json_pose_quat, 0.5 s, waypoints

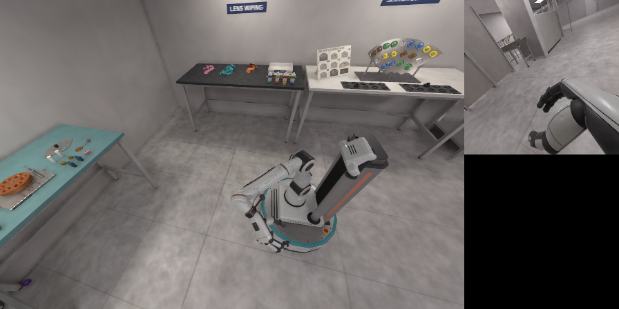R 225 403 749, -80 -17 -57, -14 99 -10, 60, tips 22 26 177, 33 107 178, 9 107 178, -14 57 94, -30 56 85. Base. Camera 391 680 1618, 16 -67 -73, -98 -17 -6
{"arm": {"position": [0.225, 0.403, 0.749], "rotation": [0.457, 0.038, -0.885, 0.078], "gripper": 0.060, "thumb": [0.022, 0.026, 0.177], "index": [0.033, 0.107, 0.178], "middle": [0.009, 0.107, 0.178], "ring": [-0.014, 0.057, 0.094], "little": [-0.030, 0.056, 0.085]}, "base": [0.000, 0.000, 0.000]}

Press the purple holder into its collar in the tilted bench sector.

{"arm": {"position": [0.225, 0.403, 0.750], "rotation": [0.457, 0.037, -0.885, 0.076], "gripper": 0.059, "ring": [-0.014, 0.057, 0.093]}, "base": [0.021, 0.002, 0.009]}
